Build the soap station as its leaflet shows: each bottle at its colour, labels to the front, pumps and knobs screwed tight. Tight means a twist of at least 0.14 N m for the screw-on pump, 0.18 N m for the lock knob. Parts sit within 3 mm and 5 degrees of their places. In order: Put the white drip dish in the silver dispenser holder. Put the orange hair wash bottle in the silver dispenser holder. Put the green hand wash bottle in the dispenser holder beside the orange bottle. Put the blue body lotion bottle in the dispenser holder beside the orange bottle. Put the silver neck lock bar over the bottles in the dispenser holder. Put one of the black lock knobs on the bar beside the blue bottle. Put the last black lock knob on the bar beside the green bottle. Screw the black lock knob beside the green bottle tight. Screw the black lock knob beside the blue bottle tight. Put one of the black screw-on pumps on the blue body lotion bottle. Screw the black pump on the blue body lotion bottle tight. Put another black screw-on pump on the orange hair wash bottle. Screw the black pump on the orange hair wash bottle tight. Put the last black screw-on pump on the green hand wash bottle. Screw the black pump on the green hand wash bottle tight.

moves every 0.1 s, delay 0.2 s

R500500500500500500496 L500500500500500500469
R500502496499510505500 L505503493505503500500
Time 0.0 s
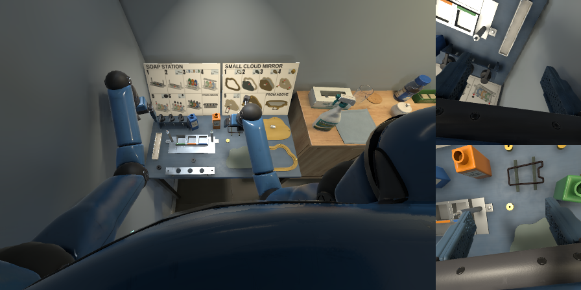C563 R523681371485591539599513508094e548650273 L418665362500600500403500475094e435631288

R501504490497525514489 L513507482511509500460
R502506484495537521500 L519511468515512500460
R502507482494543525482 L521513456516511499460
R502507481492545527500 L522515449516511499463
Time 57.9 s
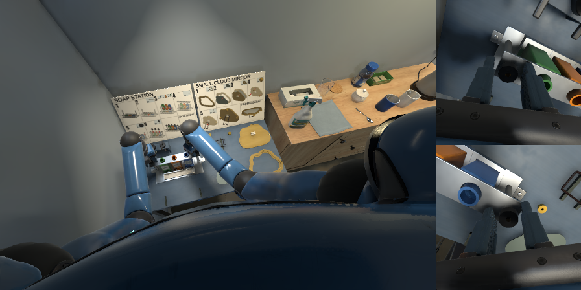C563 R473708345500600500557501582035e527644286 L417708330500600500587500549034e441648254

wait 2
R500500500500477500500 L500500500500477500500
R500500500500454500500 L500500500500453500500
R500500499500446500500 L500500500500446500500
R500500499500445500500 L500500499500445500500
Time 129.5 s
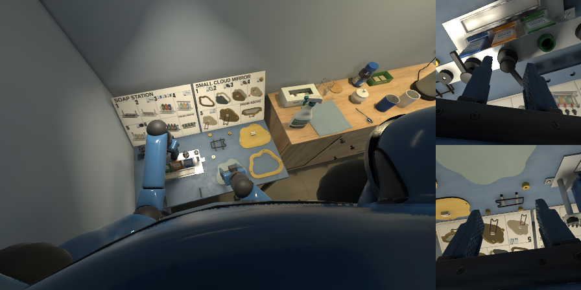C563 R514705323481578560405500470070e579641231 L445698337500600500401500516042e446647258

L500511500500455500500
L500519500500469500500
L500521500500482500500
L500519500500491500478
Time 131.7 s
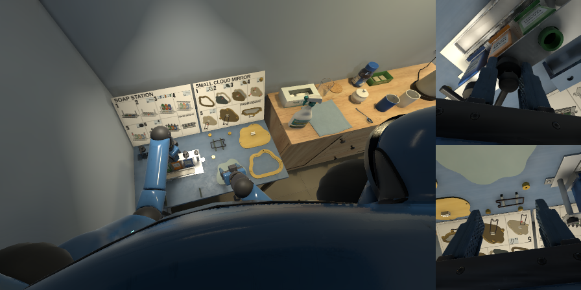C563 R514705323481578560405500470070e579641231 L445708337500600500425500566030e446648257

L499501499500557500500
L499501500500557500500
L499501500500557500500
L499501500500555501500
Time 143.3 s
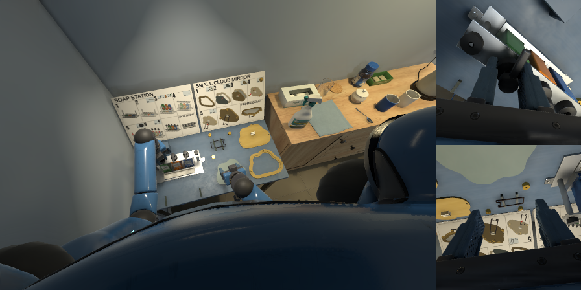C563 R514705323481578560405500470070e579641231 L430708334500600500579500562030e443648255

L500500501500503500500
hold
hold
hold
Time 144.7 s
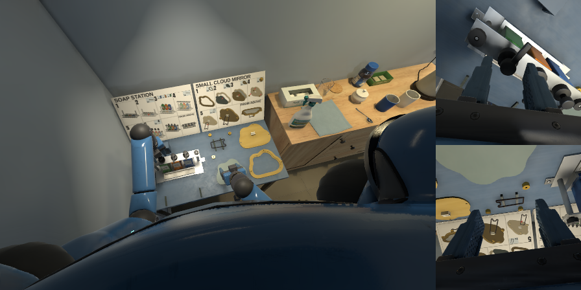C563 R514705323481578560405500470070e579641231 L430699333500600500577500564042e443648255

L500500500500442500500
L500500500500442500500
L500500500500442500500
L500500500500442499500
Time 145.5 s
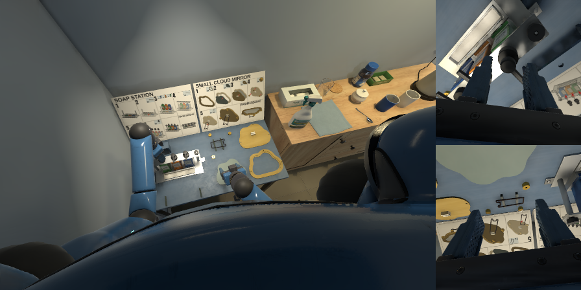C563 R514705323481578560405500470070e579641231 L430697333500600500423500564042e443648255

L500500500500442500500
L500500500500442500500
L500500500500442500500
L500499500500441500500
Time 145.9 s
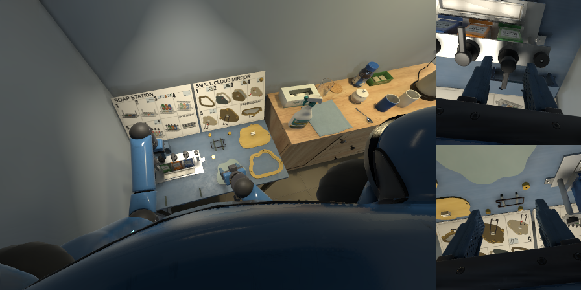C563 R514705323481578560405500470070e579641231 L430697334500600500402500481042e443648255

L500499499500441500500
L500500499500442500500
L500500500500442500500
L500500500501442500500
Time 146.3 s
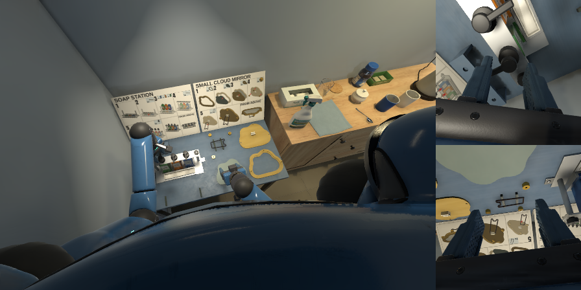C563 R514705323481578560405500470070e579641231 L430697334500600500454500411042e443648255

L500500500501442500500
L500500500500442500500
L500499500500442500500
L500501500500444500500
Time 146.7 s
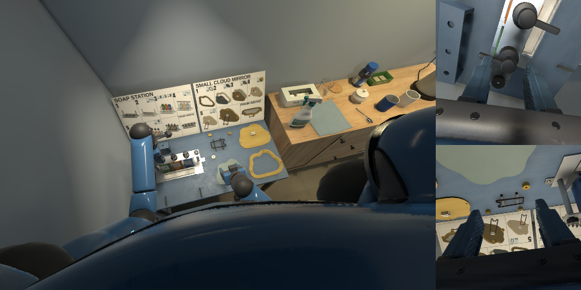C563 R514705323481578560405500470070e579641231 L430697333500600500550500413042e443648255

L500511500500456500500
L500520500500470500500
L500521500500482500500
L500518500501491500478
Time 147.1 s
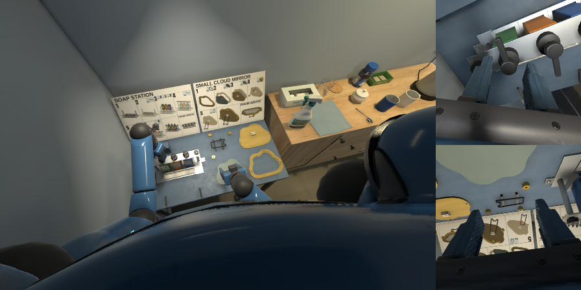C563 R514705323481578560405500470070e579641231 L430699334500600500597500476042e443648255

L500512500501496500500
L500506499
hold
L500501500500500500500
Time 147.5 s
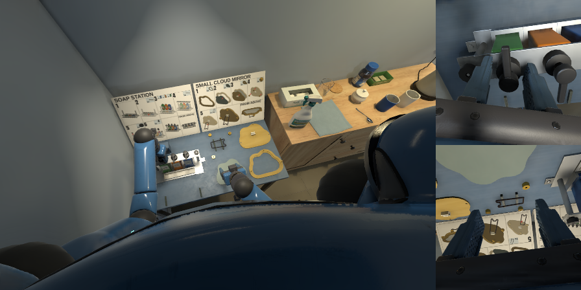C563 R514705323481578560405500470070e579641231 L430707333500600500600500494037e443648255

hold
hold
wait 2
L500501500500523500500
L500501500500546500500
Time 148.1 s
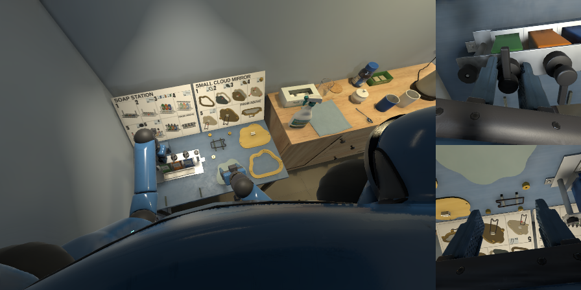C563 R514705323481578560405500470070e579641231 L430708334500600500600500495030e443648255

L500501500500554500500
L500501500500555500500
L500501500500555500500
L500501500500555500500
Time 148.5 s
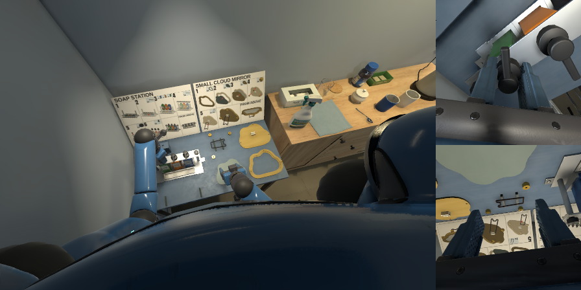C563 R514705323481578560405500470070e579641231 L430708334500600500576500435030e443648255

L500501500500555500500
L500501500500555500500
L500501500500556500500
L499501500500555500500
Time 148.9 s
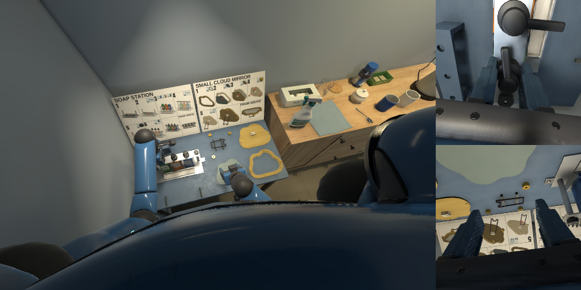C563 R514705323481578560405500470070e579641231 L430708334500600500504500400030e443648255

L499501500500555500500
L500501500500555500500
L500501500500555501500
L500501500500555500500
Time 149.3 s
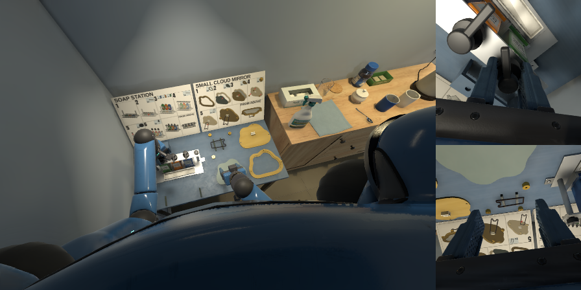C563 R514705323481578560405500470070e579641231 L430708333500600500428500430030e443648255

L500501501500555500500
L500501501500555500500
L500501500500555500500
L500501500500555500500
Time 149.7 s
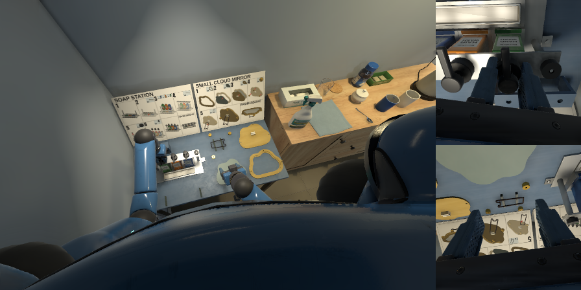C563 R514705323481578560405500470070e579641231 L430708334500600500400500507030e443648255

L500501500500554500500
L500501500500554500500
L500501500500555500500
L500501500500555500500
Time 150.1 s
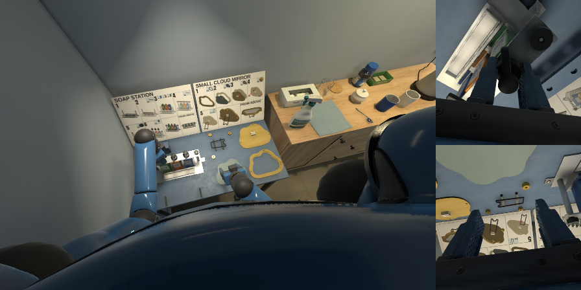C563 R514705323481578560405500470070e579641231 L430708333500600500437500578030e443648255

L500501500500555500500
L500501500500554500500
L500501500500554500500
L500501500500555500500
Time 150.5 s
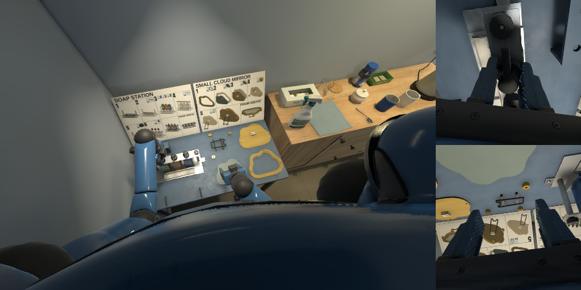C563 R514705323481578560405500470070e579641231 L430708333500600500516500599030e443648255

L500501500500555500500
L500501500500551500514
L500501500500532500512
L500501500500513500500
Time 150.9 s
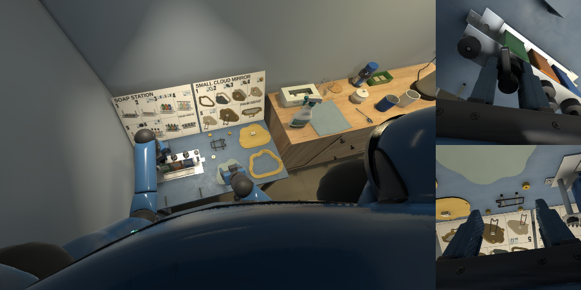C563 R514705323481578560405500470070e579641231 L430708334500600500583500555030e443648255

hold
hold
hold
hold
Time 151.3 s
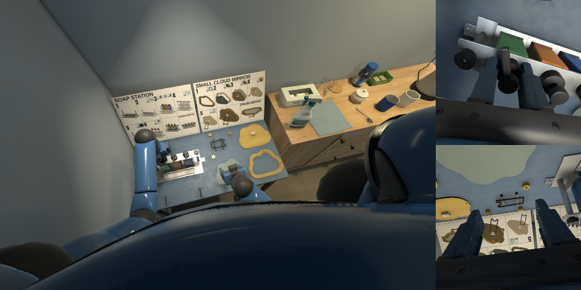C563 R514705323481578560405500470070e579641231 L430708334500600500593500537035e443648255

hold
L500492500500497500500
L500485500500493500500
L500479500500485500500
L500477500500476500500
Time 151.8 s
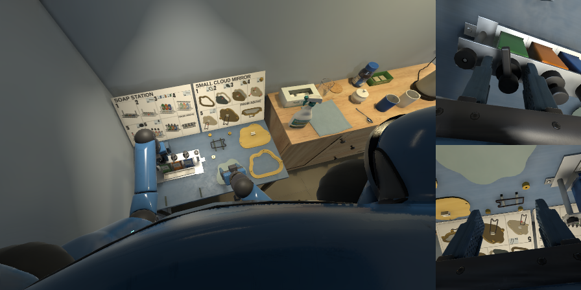C563 R514705323481578560405500470070e579641231 L430707333500600500592500539042e443648255

L500483500500463500500
L500492500500453500500
L500497500500449500500
L500499500500447500500
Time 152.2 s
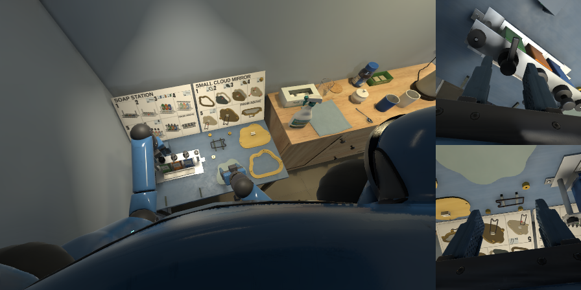C563 R514705323481578560405500470070e579641231 L430699334500600500577500563042e443648255

L500500500500447500500
L500500500500447500500
L500500500500448500500
L500500500500448500500
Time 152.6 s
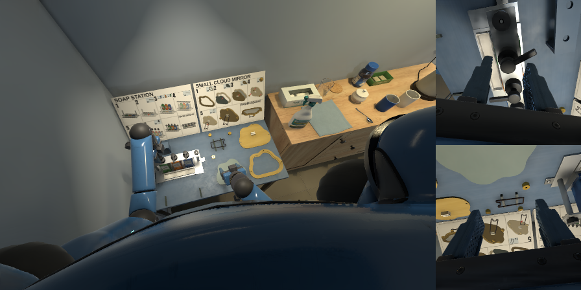C563 R514705323481578560405500470070e579641231 L430698333500600500499500600042e443648255

L500500500500447500500
L501500500500447500500
L501499500500447500500
L500499500500447500500
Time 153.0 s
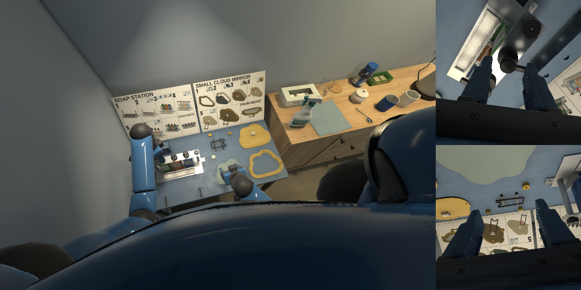C563 R514705323481578560405500470070e579641231 L430698333500600500427500569042e443648255

L500500500500447500500
L500500500500448500500
L500500500500448500500
L500501500500449500500
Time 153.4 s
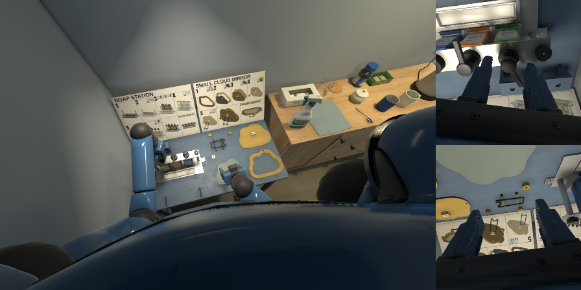C563 R514705323481578560405500470070e579641231 L430698334500600500400500494042e443648255

L500510499500458500500
L500520500500470500500
L500522500500482500500
L500518500501491500478
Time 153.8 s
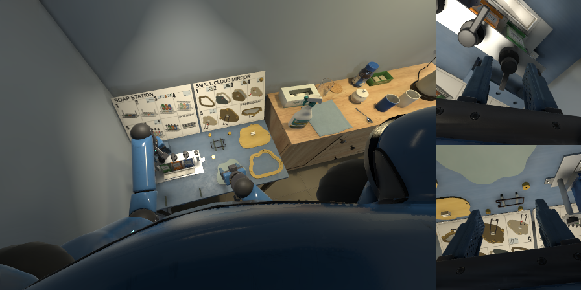C563 R514705323481578560405500470070e579641231 L430700334500600500430500429042e443648255

L500512499
L500506499500499500500
hold
hold
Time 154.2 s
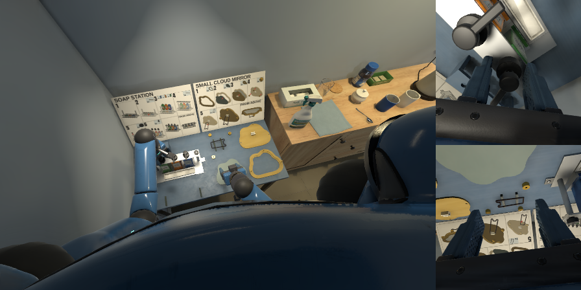C563 R514705323481578560405500470070e579641231 L430708333500600500444500417042e443648254

hold
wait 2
L500500500500521500500
L500500500500543500500
L500500500500551500500
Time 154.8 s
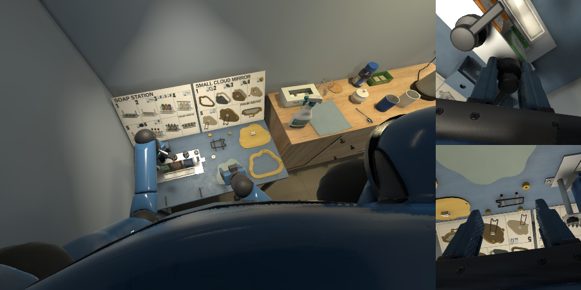C563 R514705323481578560405500470070e579641231 L430709333500600500444500417030e443648255

L500500500500551500500
L500500500500551500500
L500500500500551500500
L500500500500551500500
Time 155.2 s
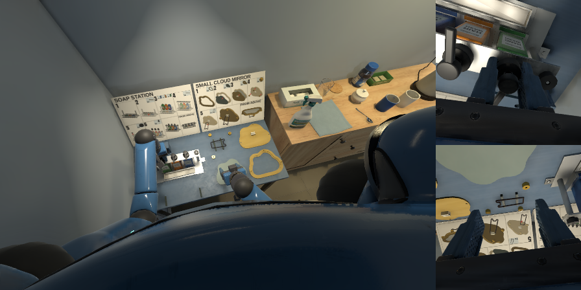C563 R514705323481578560405500470070e579641231 L430709333500600500403500474030e443648254

L500500500500551500500
L500500500500551500500
L500500500500552500500
L500500500500552500500
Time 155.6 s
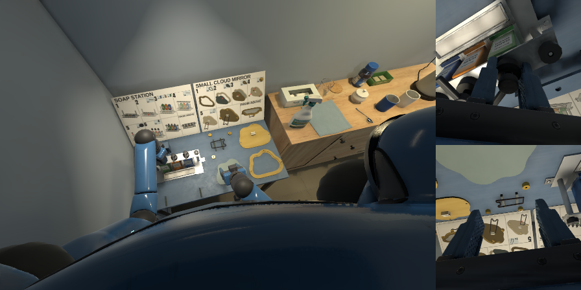C563 R514705323481578560405500470070e579641231 L430709333500600500413500550030e443648254

L500500500500551500500
L500500500500551500500
L500500500500551500500
L500500500500551500500
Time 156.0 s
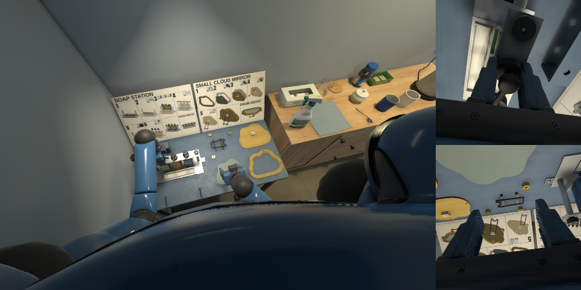C563 R514705323481578560405500470070e579641231 L430709333500600500474500597030e443648254

L500500500500551500500
L500500500500546500500
L500500500500540500500
L500500500500534500500
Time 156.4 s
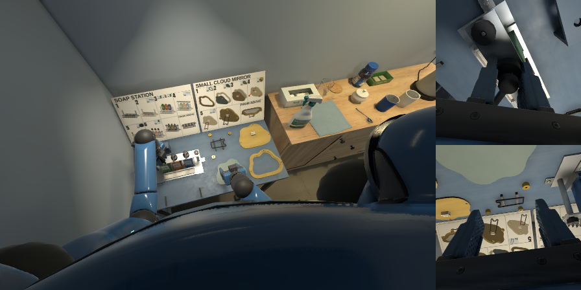C563 R514705323481578560405500470070e579641231 L430709333500600500550500587030e443648255

L500500500500528500500
L500500500500516500500
L500500500500506500500
hold
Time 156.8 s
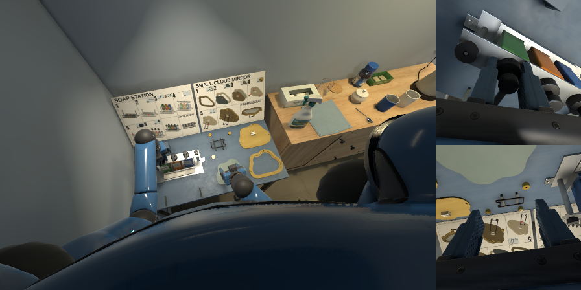C563 R514705323481578560405500470070e579641231 L430709333500600500586500551030e443648255

hold
L500500500500501500514
L500500500500501500512
hold
hold
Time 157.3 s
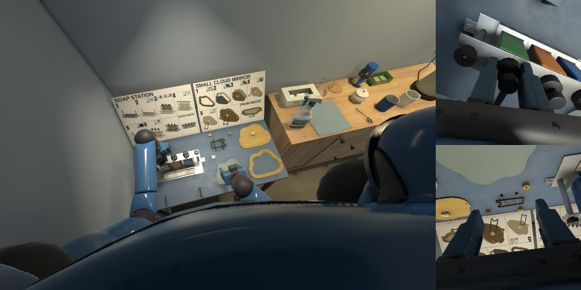C563 R514705323481578560405500470070e579641231 L430709333500600500589500546030e443648255

L500498500
L500487500
L500475500
L500473500500499500500
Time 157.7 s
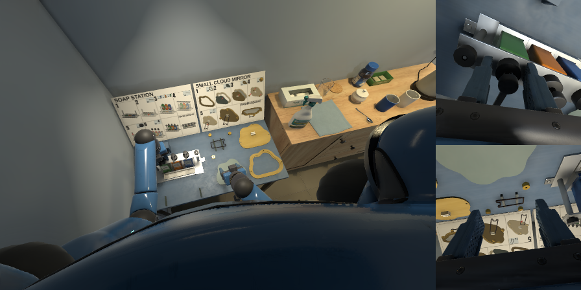C563 R514705323481578560405500470070e579641231 L430709333500600500589500546042e443648255

L501478499501495499503
L504485496504483497500
L508490492507471494510
L514491485507462490500
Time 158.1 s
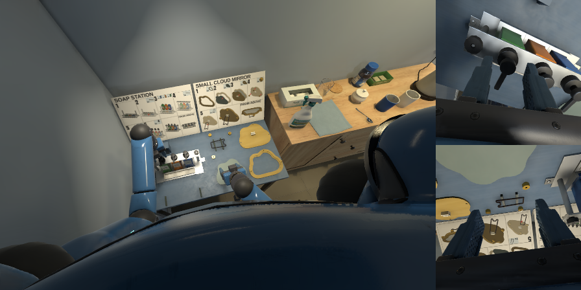C563 R514705323481578560405500470070e579641231 L430698333501600501587499549042e443648255

L519491479507458487511
L523493476506457485500
L526495475505457483506
L527499476504458481500
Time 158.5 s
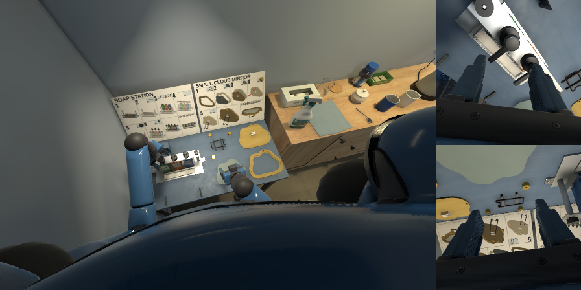C563 R515705323481578560405500470070e579641231 L436694327510598515549482586060e445650241

L527503478503459480503
L526504479503458480500
L525503479503458479500
L525502479502459477500
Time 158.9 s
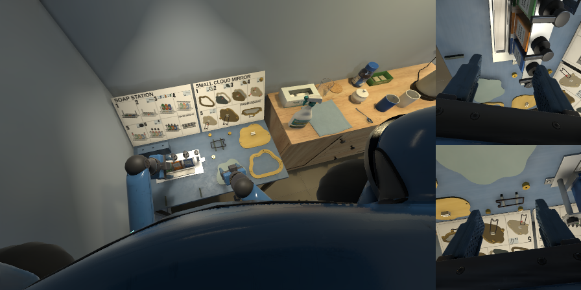C563 R514705323481578560405500470070e579641231 L448693317522592532481472594069e449650220

L523500479501461476500
L519499482501469479500
L514499487501477483500
L508500493500487489500
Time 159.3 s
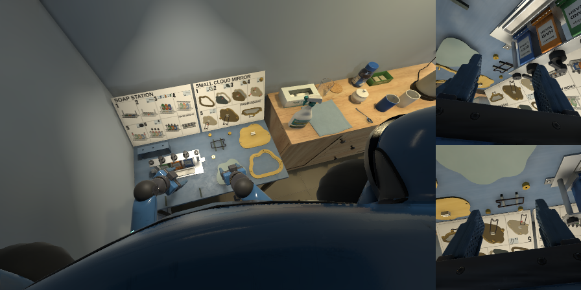C563 R514705323481578560405500470070e579641231 L458694309525584548428483567069e449644199

hold
hold
hold
hold
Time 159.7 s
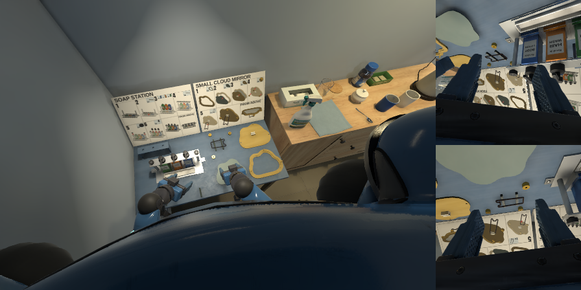C563 R514705323481578560405500470070e579641231 L463694304527578557410500543069e447640191

hold
hold
hold
hold
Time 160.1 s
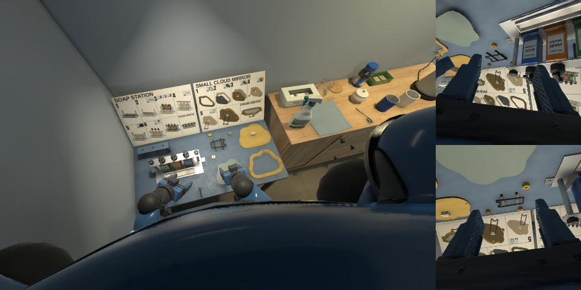C563 R514705323481578560405500470070e579641231 L463694304527578556410500543069e447640191

hold
hold
hold
hold
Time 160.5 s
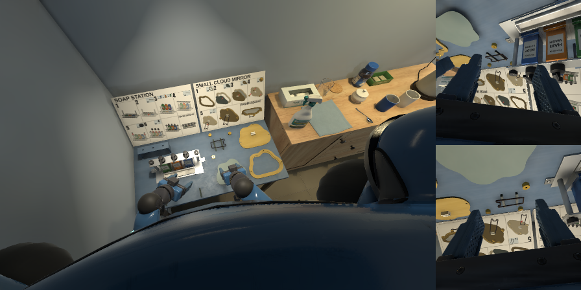C563 R514705323481578560405500470070e579641231 L463694304527578556410500543069e447640191

hold
hold
hold
